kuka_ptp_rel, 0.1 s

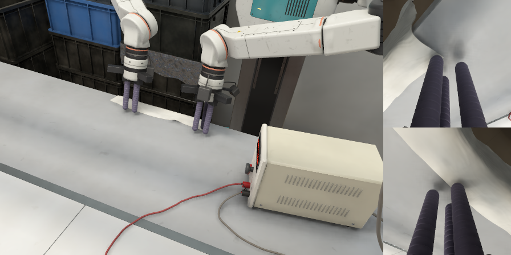R joints 101 84 55 131 -98 -73 -15, 468 -354 18, 26 0 -97, -97 1 -26, 21. L joints 92 6 69 106 -85 -86 100, 468 -120 18, 26 -1 -97, 50 86 13, 21. Torso joints 684. Camera 1152 67 569, -75 -24 -62, -36 93 8

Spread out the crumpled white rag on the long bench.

R: PTP_REL {A1 0.37, A2 -1.72, A3 0.35, A4 -1.89, A5 1.39, A6 0.33, A7 -0.61}
R: GRIP(21.1)
L: PTP_REL {A1 0.05, A2 0.21, A3 0.28, A4 -1.52, A5 0.18, A6 0.30, A7 -1.90}
L: GRIP(21.1)
SET_torso({t1 -2.5})
